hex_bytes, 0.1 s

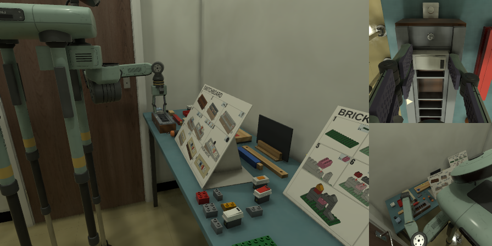R -151 351 1295, 0 100 0, 95 0 30, 44. Base. Camera 1184, 0 32 95, 100 1 0

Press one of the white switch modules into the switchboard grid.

800800800800800800BF1800800800
